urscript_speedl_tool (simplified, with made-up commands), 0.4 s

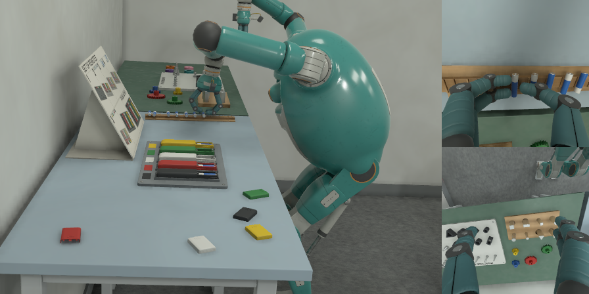R 106 307 2512, 0 100 0, -2 0 -100, 126, tips 0 -75 146, 12 74 147, -12 74 147. L -34 514 2104, -14 99 -2, -98 -14 -11, 12, tips 0 15 129, 12 -14 131, -12 -14 131. Base. Camera 537, 2 29 96, 100 -6 0

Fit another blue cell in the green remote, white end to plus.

right: speedl(in_tool([0.000, 0.000, 0.000, 0.00, 0.00, 0.00]), a=5)
right: rq_move(0)
right: set_thumb([0.000, 0.000, 0.000])
right: set_index([0.000, 0.000, 0.000])
right: set_middle([0.000, 0.000, 0.000])
left: speedl(in_tool([0.002, -0.004, 0.018, 0.00, 0.00, -0.01]), a=5)
left: rq_move(236)
left: set_thumb([0.000, -0.004, 0.000])
left: set_index([0.000, 0.006, -0.001])
left: set_middle([0.000, 0.003, 0.000])
set_base([0.000, 0.000, 0.000])
